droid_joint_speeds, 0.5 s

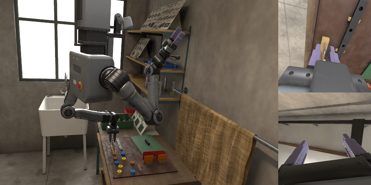R joints 42 7 -21 136 49 -5 -39, 394 -308 963, 26 -46 85, 53 80 27, 94. L joints -24 3 -12 106 17 -82 69, 276 201 74, 0 0 -100, 96 -28 0, 24. Torso joints 666. Base. Camera -490 -1187 914, 57 79 -25, 82 -57 8

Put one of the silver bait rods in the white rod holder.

[0.00, 0.00, 0.00, 0.00, 0.00, 0.00, 0.00, 0.00, 0.00, 0.00, 0.00, 0.00, 0.00, 0.00, 0.00, 0.97, 0.000, 0.000, 0.000, 0.000]
